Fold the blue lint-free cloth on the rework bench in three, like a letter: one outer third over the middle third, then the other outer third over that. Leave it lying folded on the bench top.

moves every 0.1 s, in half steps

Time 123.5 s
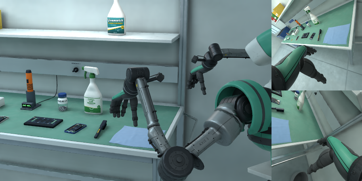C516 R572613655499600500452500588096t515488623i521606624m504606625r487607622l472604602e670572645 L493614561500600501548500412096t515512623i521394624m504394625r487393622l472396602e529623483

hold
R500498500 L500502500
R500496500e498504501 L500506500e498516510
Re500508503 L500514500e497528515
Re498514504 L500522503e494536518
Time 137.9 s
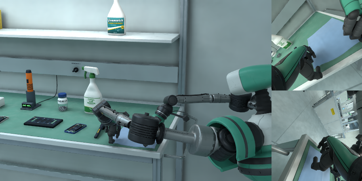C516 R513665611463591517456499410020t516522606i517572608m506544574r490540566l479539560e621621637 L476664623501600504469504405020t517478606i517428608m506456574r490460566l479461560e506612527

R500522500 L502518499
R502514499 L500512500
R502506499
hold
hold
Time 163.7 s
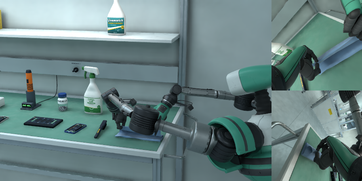C516 R520659632462591514456496410000t516540606i519555608m506545562r490543556l478542551e629623645 L483658643500600501469501405000t517466607i520452607m507455563r490457556l478458551e507611545

R497522487t502506497i501494497 L498524484
R501510494i501495497
R500504497
Rt502505498
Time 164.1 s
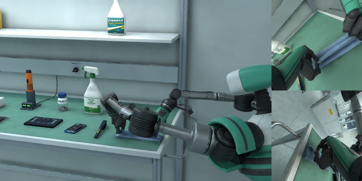C516 R519663630462591514456495410000t517541606i519555608m506545562r490543556l478542551e628624645 L483662641500600500469500405000t517466607i520452607m507455563r490457556l478458551e506612543

hold
L500500500
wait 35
Rt500500499i500499498m500499502r500499502l500499501 Lt501494496i501505495m500500502r500501501l501501501
Rt499488502i498511500m500499507r500498504l501497503 Lt500505500i498488500m500500504r500502505l501502504
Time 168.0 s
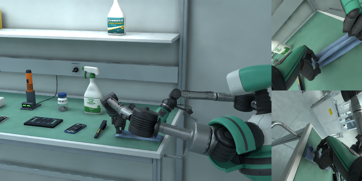C516 R519663630462591514456495410000t517541606i519556608m506545563r490543556l478542551e628624645 L483662642500600500469500405000t517466607i520452607m507455563r490457556l478458551e506612543

Rt498480502i498520500m500500508r500498508l501498507 Lt499515500i497473501m499501509r500501506l500501505
Rt497478501i497520500r500499505l501498507 Lt499518501i496475501m499500507r500502508l501502507
Rt498486500m500500506 Lt498513501i497481501m500500506l500501505
Rt500493499m500499504r500500502 Lt500505500m500500504l501501503
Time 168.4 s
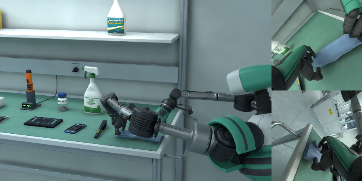C516 R519663630462591514456495410026t515519607i516576608m506545571r490541563l479539558e628624645 L483662642500600500469500405026t516482607i516426607m506456572r490460564l479461558e506612543

Rl500500501 Lr500500502
Rt501499500r500500502 Lr500500501
Rr500500502
R500500497 L500498497
R499500493r500499501 L498498494
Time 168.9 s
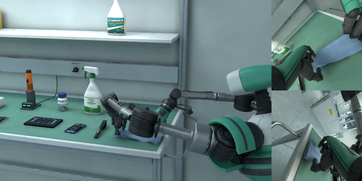C516 R519663630462591514456495410029t516517607i516577607m506544574r490541566l479539559e628624645 L483662641500600500469500405029t516483607i516422608m506456575r490460566l479461559e506612543

R497498490 L497498490
R496498485 L496498485
R494496482 L495496481
R493494478 L492494476
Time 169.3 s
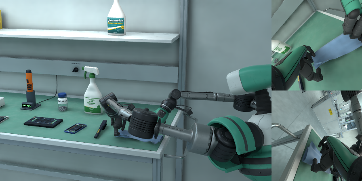C516 R518663627462591514456495410029t516517607i516577607m506544574r490540566l479539559e627623644 L482661639500600500469500405029t516483607i516422608m506456575r490460566l479461559e506612541

R492490473 L492490473
R495474474 L495478474
R500454480 L497460480
R510434487e507466499 L502442483
